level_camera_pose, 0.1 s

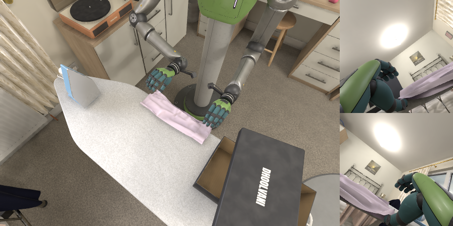R -81 677 469, -56 38 -74, -23 -92 -31, 71, tips 15 3 125, 21 89 125, 4 88 125, -13 89 122, -28 86 110. L 137 678 303, -55 36 -75, 21 93 30, 60, tips 15 -10 125, 21 -84 125, 4 -85 126, -12 -85 121, -26 -84 111. Camera 1588, -2 89 46, 100 2 0
R480669367444538426477408469071t500500500i500500500m500500500r500500500l500500500 L534669326445536425521593530060t500500500i500500500m500500500r500500500l500500500

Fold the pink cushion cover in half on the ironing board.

R480670367444539426477408469066t500502500i500496500m500495500r500495500l500497500 L534669326445536425521593530061m500499500l499496498
